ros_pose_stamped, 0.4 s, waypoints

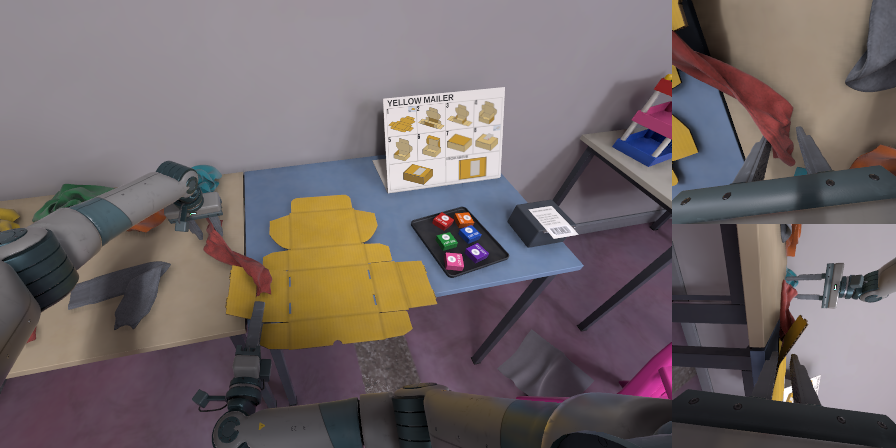R 546 82 805, 98 -19 -6, 4 -13 99, 22. L 828 210 806, 26 0 -97, -3 100 -1, 45. Base. Camera 134 -15 1514, 67 -15 -73, -21 -98 0
right_pose: {position: {x: 0.5456, y: 0.0824, z: 0.8052}, orientation: {x: 0.591, y: 0.428, z: 0.465, w: 0.502}}
right_gripper: {position: 0.0224}
left_pose: {position: {x: 0.8275, y: 0.2099, z: 0.8062}, orientation: {x: -0.015, y: 0.992, z: -0.002, w: 0.129}}
left_gripper: {position: 0.0453}
base: {forward: 0.0000, left: 0.0000, turn_left: 0.000}

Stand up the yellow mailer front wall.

right_pose: {position: {x: 0.5456, y: 0.0817, z: 0.8050}, orientation: {x: 0.594, y: 0.427, z: 0.464, w: 0.498}}
right_gripper: {position: 0.0223}
left_pose: {position: {x: 0.8288, y: 0.2097, z: 0.8209}, orientation: {x: -0.010, y: 0.991, z: 0.001, w: 0.130}}
left_gripper: {position: 0.0553}
base: {forward: -0.0001, left: 0.0000, turn_left: 0.000}
